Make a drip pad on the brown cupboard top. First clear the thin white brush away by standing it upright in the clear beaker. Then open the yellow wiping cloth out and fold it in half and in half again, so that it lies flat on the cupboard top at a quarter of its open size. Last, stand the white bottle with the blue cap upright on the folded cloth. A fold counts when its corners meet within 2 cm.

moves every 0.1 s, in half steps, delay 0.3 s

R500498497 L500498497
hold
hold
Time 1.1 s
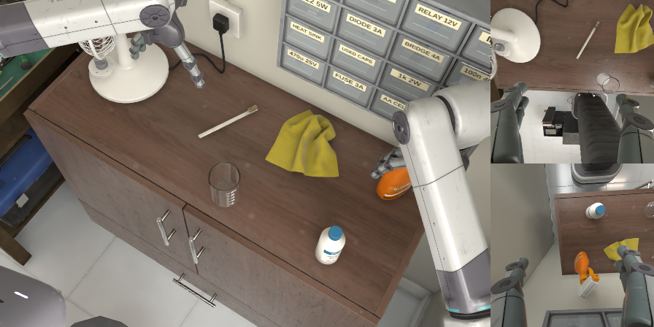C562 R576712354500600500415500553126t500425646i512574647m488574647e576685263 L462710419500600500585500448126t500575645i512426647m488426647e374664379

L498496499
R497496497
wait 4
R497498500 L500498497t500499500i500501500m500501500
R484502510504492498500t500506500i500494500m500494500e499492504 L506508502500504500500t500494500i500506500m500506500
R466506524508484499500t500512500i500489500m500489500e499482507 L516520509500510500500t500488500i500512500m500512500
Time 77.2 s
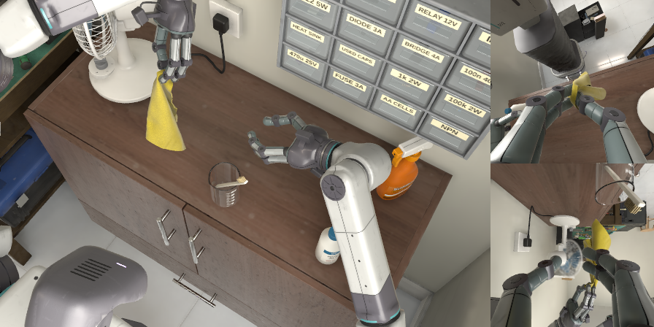C562 R510732395426537555443508418030t500476646i512523647m488523647e564755277 L464703408484586451438530572000t500508646i512498648m488495647e398658375

hold
hold
hold
hold
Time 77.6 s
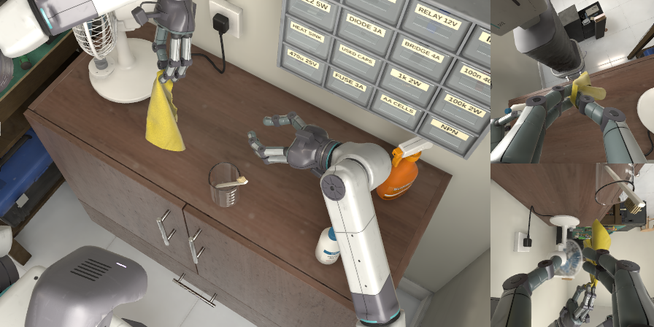C562 R510732395426537555443508418030t500476646i512523647m488523647e564755277 L464703408484586451438530572000t500508646i512498648m488495647e398658375

hold
hold
hold
hold
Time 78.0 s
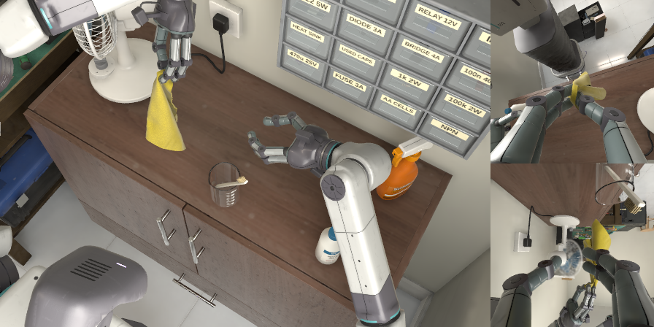C562 R510732395426537555443508418030t500476646i512523647m488523647e564755277 L464703408484586451438530572000t500508646i512498648m488495647e398658375

hold
hold
hold
hold
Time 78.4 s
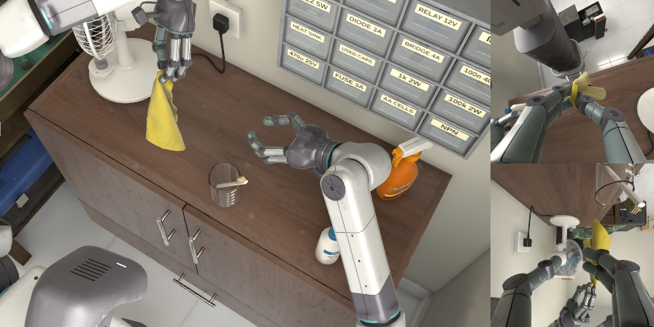C562 R510732395426537555443508418030t500476646i512523647m488523647e564755277 L464703408484586451438530572000t500508646i512498648m488495647e398658375

hold
hold
hold
hold
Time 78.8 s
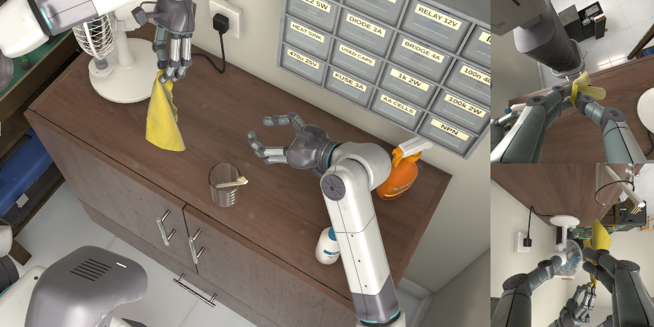C562 R510732395426537555443508418030t500476646i512523647m488523647e564755277 L464703408484586451438530572000t500508646i512498648m488495647e398658375

hold
hold
hold
hold
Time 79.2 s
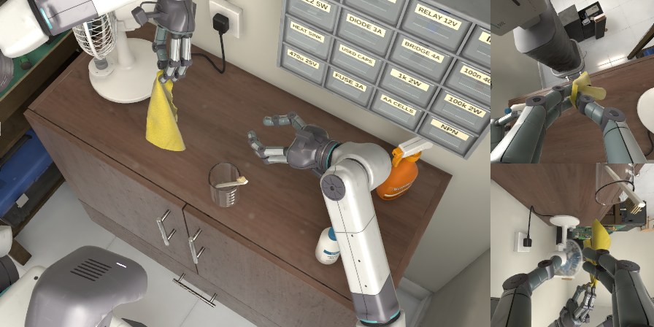C562 R510732395426537555443508418030t500476646i512523647m488523647e564755277 L464703408484586451438530572000t500508646i512498648m488495647e398658375

hold
hold
hold
hold
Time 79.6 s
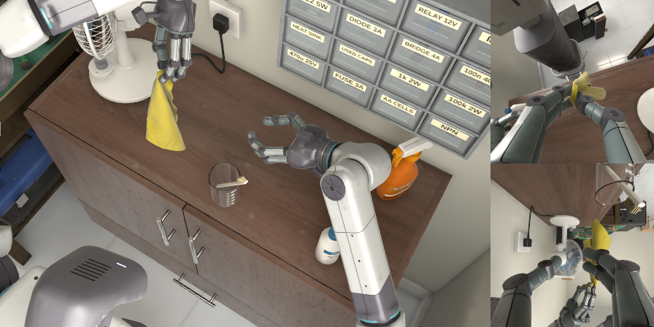C562 R510732395426537555443508418030t500476646i512523647m488523647e564755277 L464703408484586451438530572000t500508646i512498648m488495647e398658375

hold
hold
hold
hold
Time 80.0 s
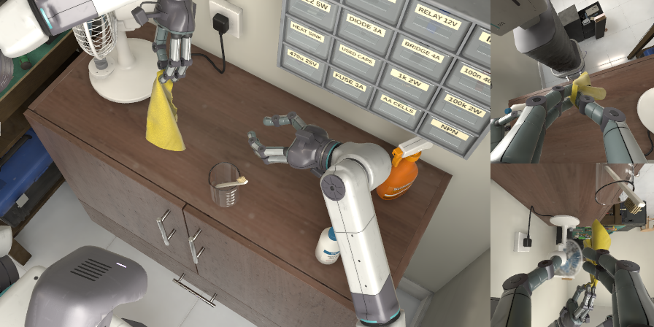C562 R510732395426537555443508418030t500476646i512523647m488523647e564755277 L464703408484586451438530572000t500508646i512498648m488495647e398658375

hold
hold
hold
hold
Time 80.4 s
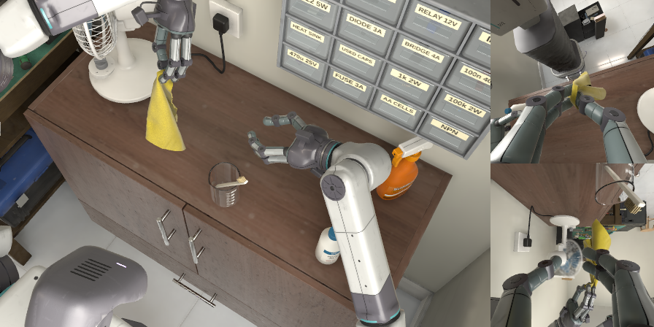C562 R510732395426537555443508418030t500476646i512523647m488523647e564755277 L464703408484586451438530572000t500508646i512498648m488495647e398658375

hold
hold
hold
hold
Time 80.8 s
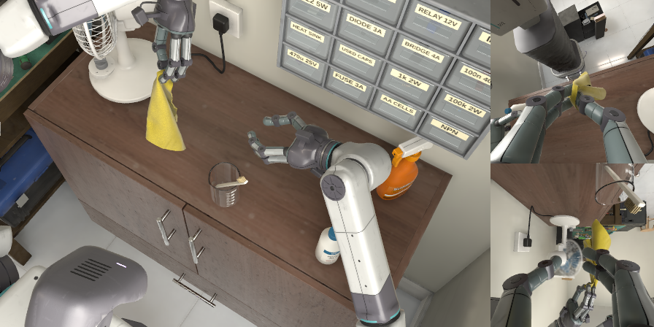C562 R510732395426537555443508418030t500476646i512523647m488523647e564755277 L464703408484586451438530572000t500508646i512498648m488495647e398658375

hold
hold
hold
hold
